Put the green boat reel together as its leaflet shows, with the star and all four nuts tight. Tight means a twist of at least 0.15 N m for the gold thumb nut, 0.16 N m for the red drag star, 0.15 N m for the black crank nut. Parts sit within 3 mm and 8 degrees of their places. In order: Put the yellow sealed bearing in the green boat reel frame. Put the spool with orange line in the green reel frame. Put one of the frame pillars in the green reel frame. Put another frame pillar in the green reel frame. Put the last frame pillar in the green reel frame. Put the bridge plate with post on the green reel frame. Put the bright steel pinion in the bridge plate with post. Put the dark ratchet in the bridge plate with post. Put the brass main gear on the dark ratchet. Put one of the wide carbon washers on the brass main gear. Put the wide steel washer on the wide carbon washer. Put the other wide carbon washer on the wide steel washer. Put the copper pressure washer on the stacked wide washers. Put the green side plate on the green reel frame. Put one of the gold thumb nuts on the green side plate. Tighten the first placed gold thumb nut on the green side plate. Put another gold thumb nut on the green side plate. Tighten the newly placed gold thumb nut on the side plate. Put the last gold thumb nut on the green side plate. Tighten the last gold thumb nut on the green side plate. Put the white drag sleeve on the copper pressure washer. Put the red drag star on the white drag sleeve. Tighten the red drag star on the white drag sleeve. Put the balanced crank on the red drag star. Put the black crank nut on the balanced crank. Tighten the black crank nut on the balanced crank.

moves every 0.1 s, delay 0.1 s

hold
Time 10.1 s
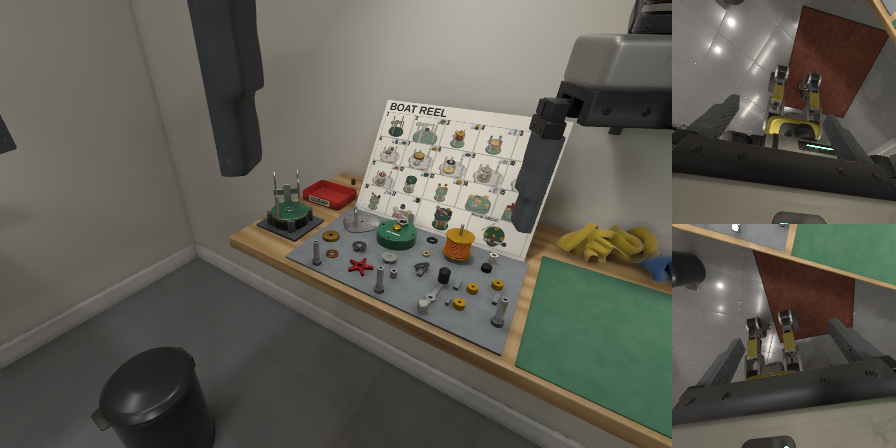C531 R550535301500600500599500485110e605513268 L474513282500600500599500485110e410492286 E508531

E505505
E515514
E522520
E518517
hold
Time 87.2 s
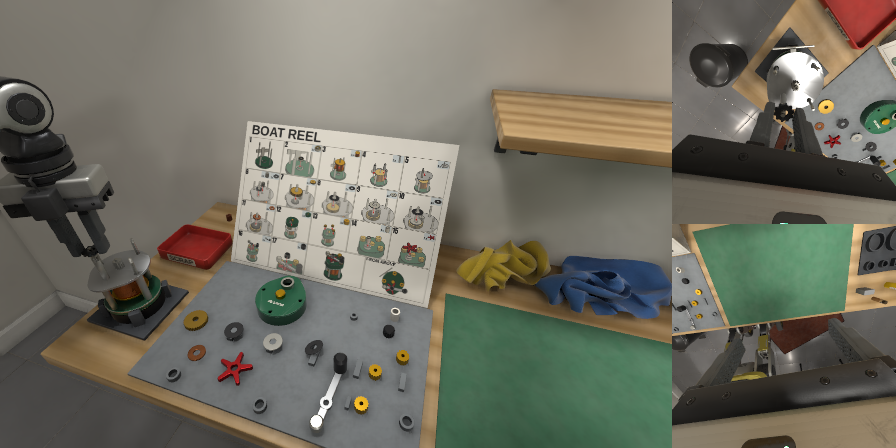C536 R598534287500600500597500477110e622511227 L405583345500600500598500521025e380530278 E513536

hold
L500502499
L499504499
L499505500
L500506500
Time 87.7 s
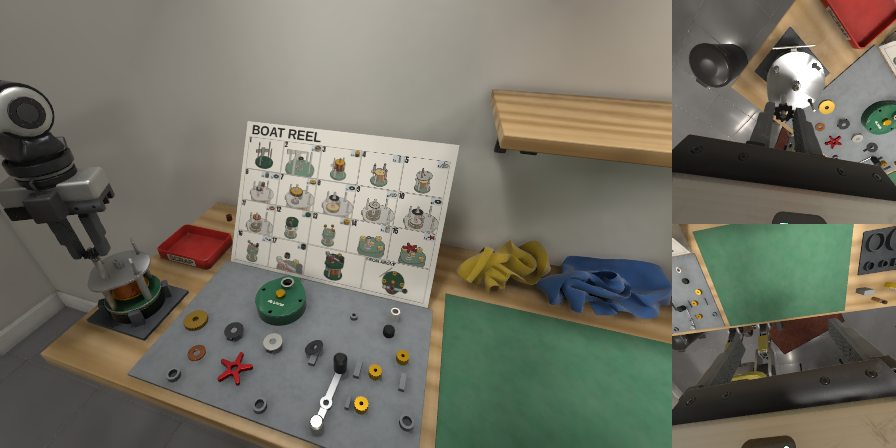C536 R598534287500600500597500477110e622511227 L405584345500600500598500521025e380530277 E513536

L500510500
L500514500
L500519500
L500523500
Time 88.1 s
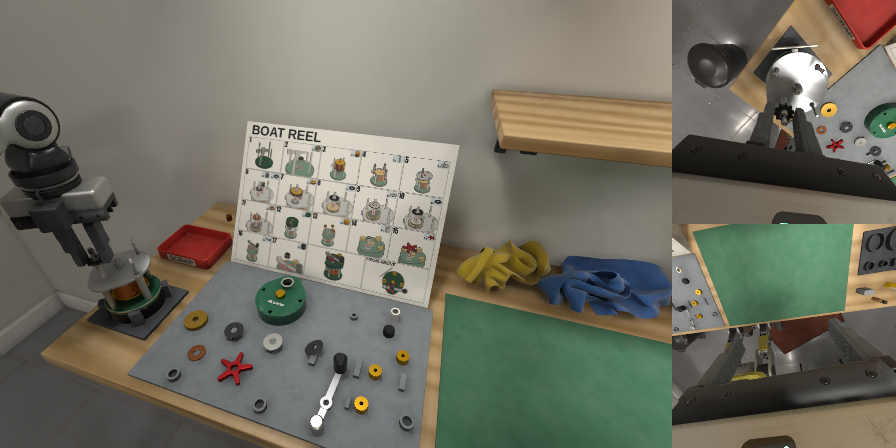C536 R598534287500600500597500477110e622511227 L405588345500600500598500521025e380531277 E513536

L500520500
L500514500e501499500
L500507500
hold
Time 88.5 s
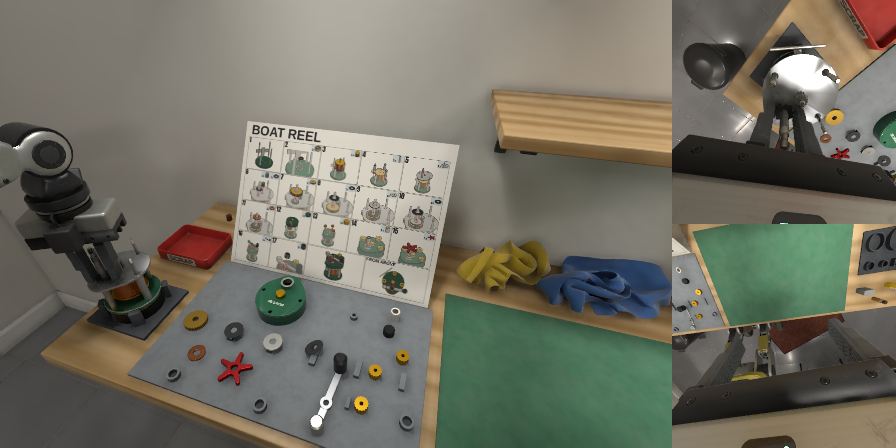C536 R598534287500600500597500477110e622511227 L405597345500600500598500521025e380532278 E513536

hold
L500501500500500500514
L500501500500500500507
hold
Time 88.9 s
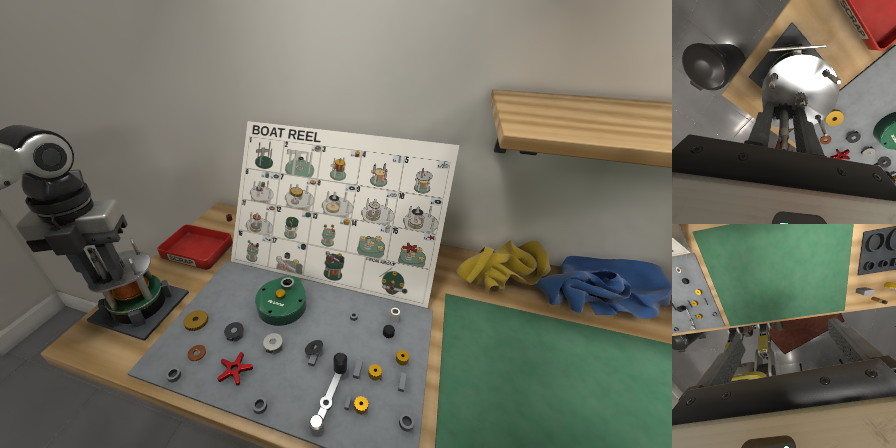C536 R598534287500600500597500477110e622511228 L405597345500600500598500521039e380532278 E513536

hold
L499493500
L499478500
L500463500
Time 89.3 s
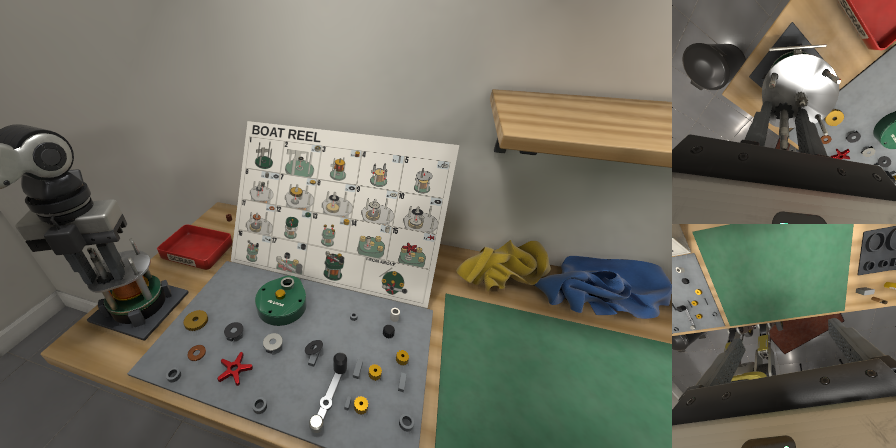C536 R598534287500600500597500477110e622511227 L405596345500600500598500521032e380532278 E513536

L501454500
L511461499500500500518
L528479497
L541500497
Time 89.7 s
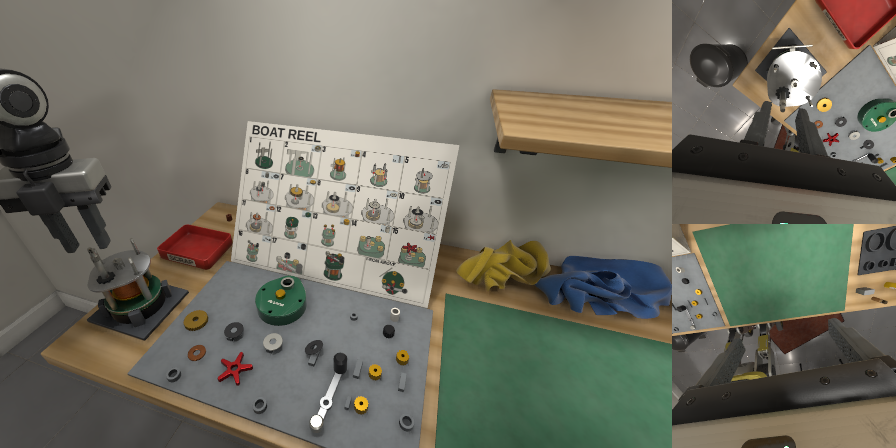C536 R598534287500600500597500477110e622511227 L405581345500600501598500521033e380529278 E513536

L545517497e511495517
L545526497
L544528496
L537530495
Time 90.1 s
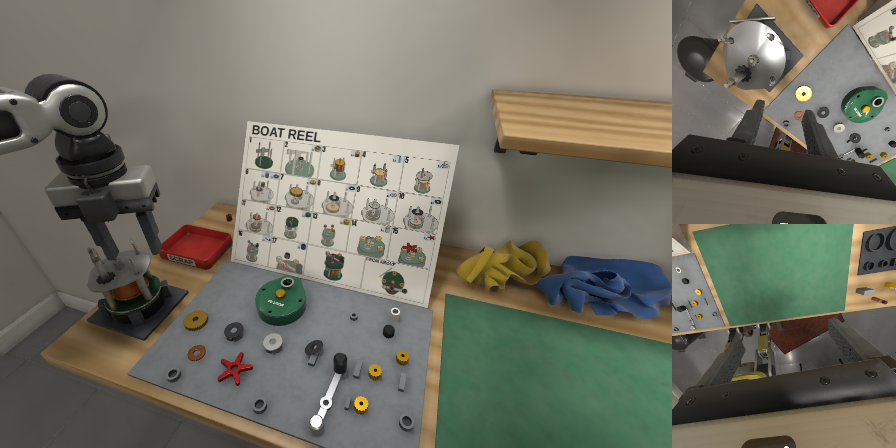C536 R598534287500600500597500477110e622511227 L423583343500600500598500521050e384528284 E513536

L523531497
L511532499
L503531500
L500529500e504506505
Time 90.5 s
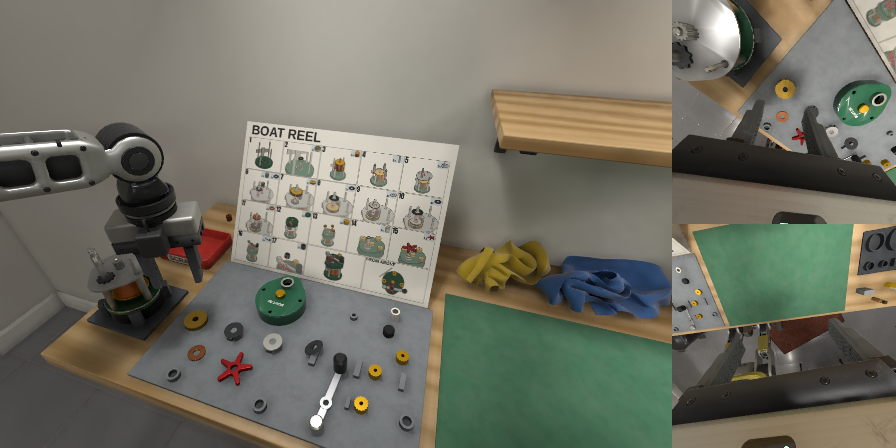C536 R598534287500600500597500477110e622511227 L436598342500600500598500521050e388530290 E513536

L500529500e504506505
L500528500e504507505
L500527500e504508505
L500520500e503506503
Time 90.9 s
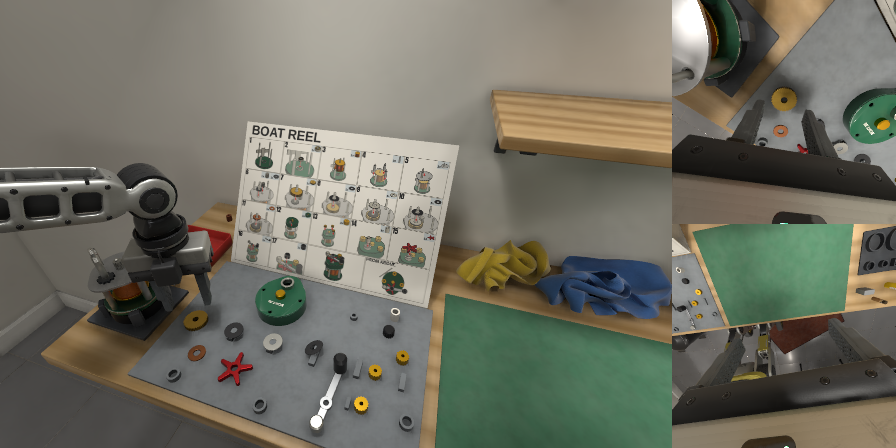C536 R598534287500600500597500477110e622511227 L437611342500600500598500521050e390534292 E513536

hold
L500501500
hold
hold
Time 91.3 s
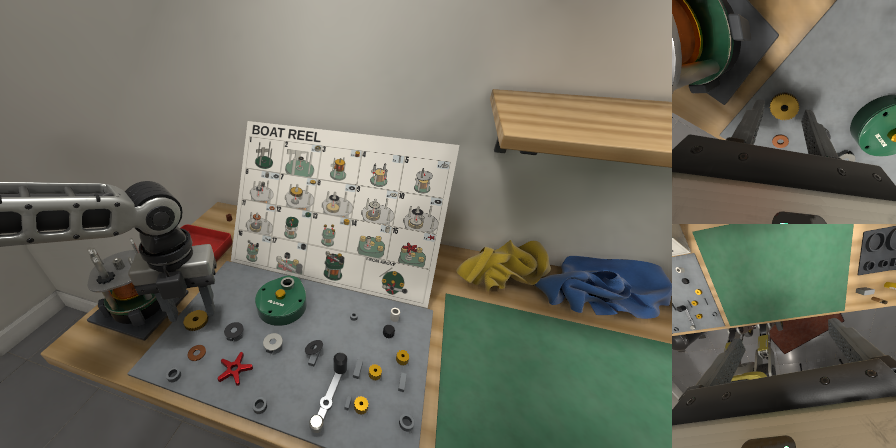C536 R598534287500600500597500477110e622511227 L437616342500600500598500521050e391535293 E513536

L500505500
L501511499
L501511499
L500508500
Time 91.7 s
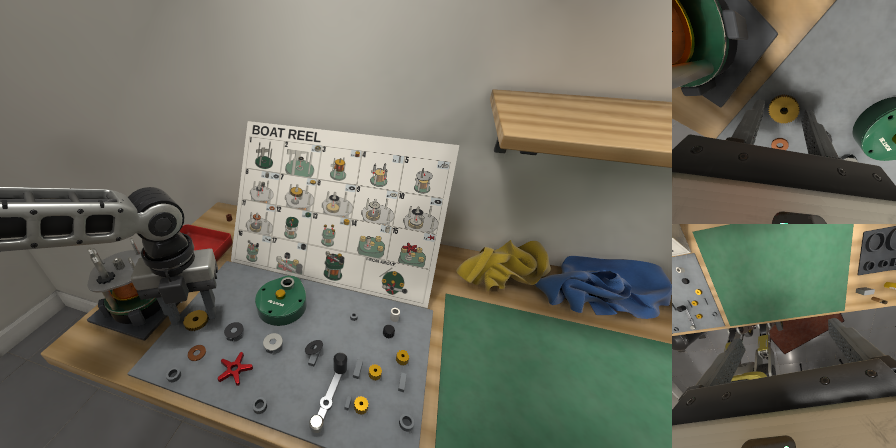C536 R598534287500600500597500477110e622511227 L437619342500600500598500521050e391536293 E513536

L500504501
hold
hold
L500500500500500500460
L500500500500500500460
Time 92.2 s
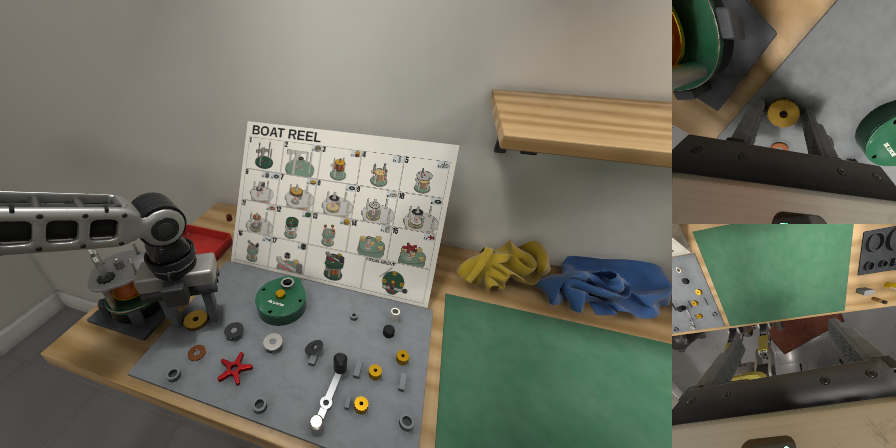C536 R598534287500600500597500477110e622511227 L437621342500600500598500521050e392536294 E513536

L500500500500500500460
L500500500500500500490
L500500500500500500490
L500500500500500500490
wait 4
L500486499
L500470499
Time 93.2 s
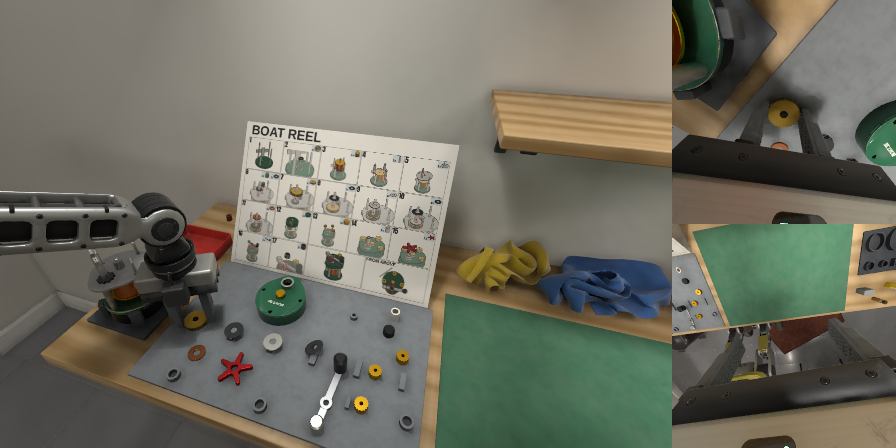C536 R598534287500600500597500477110e622511227 L437621342500600500598500521039e392536294 E513536

L500458500
L499453500
L497451501e495485493
L492452501e495484492
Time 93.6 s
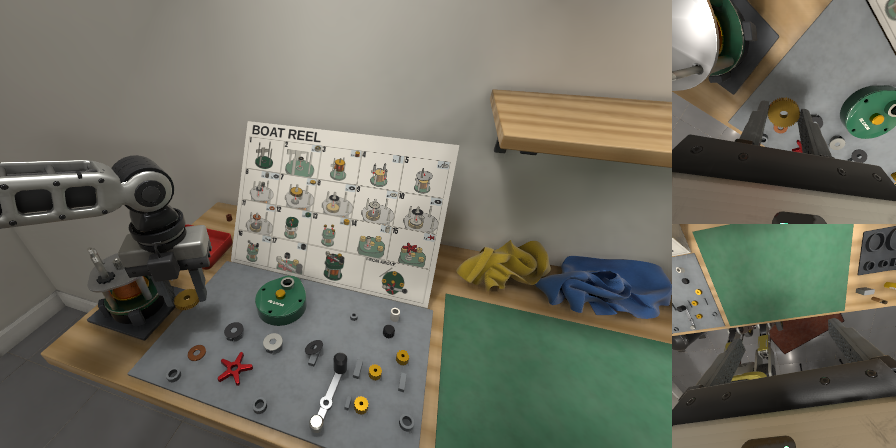C536 R598534287500600500597500477110e622511227 L437604342500600501598500520039e388532290 E513536

L480458502
L467464503
L459469504
L456473505
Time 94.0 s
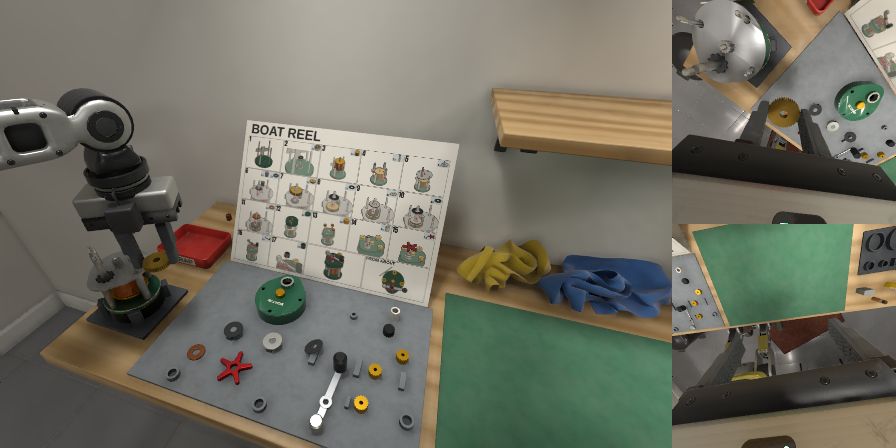C536 R598533287500600500597500477110e622511228 L428584343500600501598500521039e384527285 E513536

L455477506
L457482505
L471498503
L486514502
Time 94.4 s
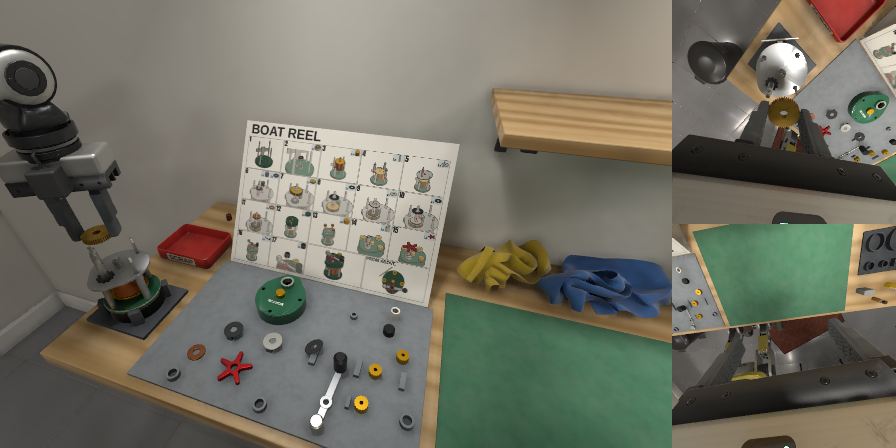C536 R598533287500600500597500477110e622511228 L409574345501600500598499521039e381528279 E513536

L495514501
hold
hold
L500500500
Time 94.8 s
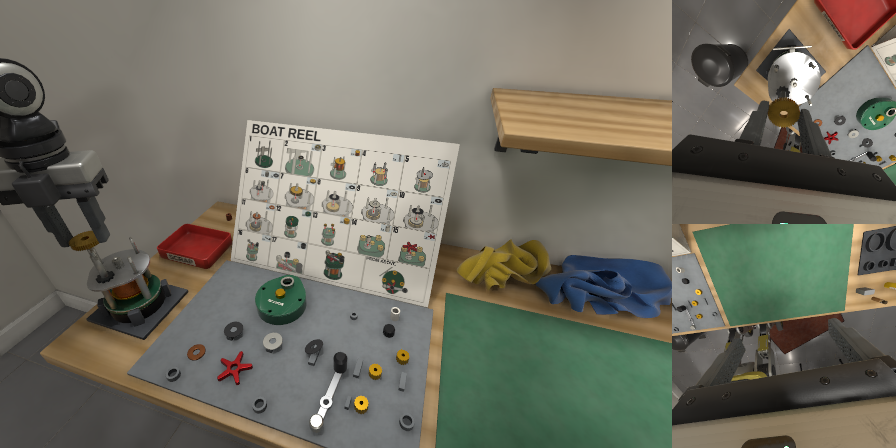C536 R598533287500600500597500477110e622511227 L405578345500600500598500521039e380529278 E513536

L500501500
L500504499
L499508499
L499510499
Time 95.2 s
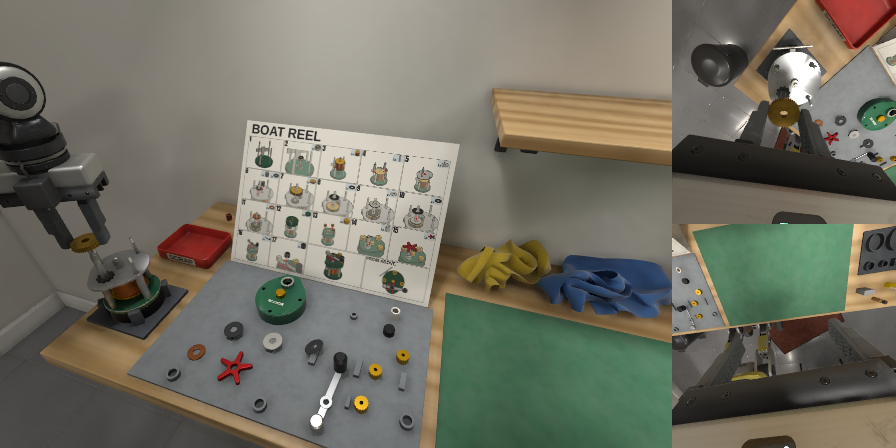C536 R598533287500600500597500477110e622511228 L405579345500600500598500521039e380529277 E513536

L500509499
L500506500
L500502500
hold
